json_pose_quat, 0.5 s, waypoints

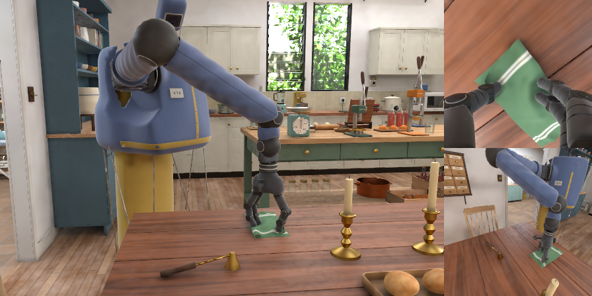R 681 -155 23, 0 0 -100, -100 -3 0, 65, tips 0 -42 177, 15 45 178, -15 45 178. Camera 1307 -1169 464, -62 77 -16, 78 63 0
{"arm": {"position": [0.681, -0.155, 0.023], "rotation": [0.002, -0.716, 0.698, 0.001], "gripper": 0.065, "thumb": [0.000, -0.042, 0.177], "index": [0.015, 0.045, 0.178], "middle": [-0.015, 0.045, 0.178]}}

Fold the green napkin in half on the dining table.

{"arm": {"position": [0.688, -0.155, 0.020], "rotation": [0.005, -0.716, 0.698, -0.003], "gripper": 0.096, "thumb": [0.000, -0.058, 0.177], "index": [0.015, 0.060, 0.178], "middle": [-0.015, 0.060, 0.178]}}
